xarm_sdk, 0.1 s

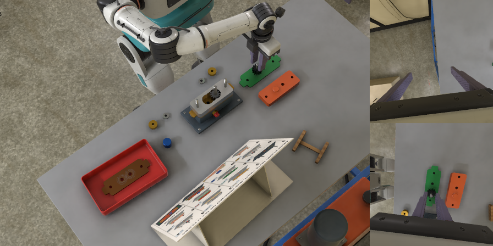R 442 25 987, 0 0 -100, 100 -5 0, 26. L 493 453 1059, 0 0 -100, 0 -100 0, 128. Base. Camera 1082 -727 2562, -36 24 -90, 65 76 -6
right.set_servo_cartesian([442.1, 25.5, 987.2, 180.0, 0.0, 87.1])
right.set_gripper_position(174)
left.set_servo_cartesian([493.4, 453.0, 1058.6, -180.0, 0.0, 0.1])
left.set_gripper_position(850)
base.move(0.0, 0.0, 0.0)

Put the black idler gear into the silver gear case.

right.set_servo_cartesian([442.2, 25.5, 984.2, 180.0, 0.0, 87.1])
left.set_servo_cartesian([493.4, 453.0, 1058.7, -180.0, 0.0, 0.1])
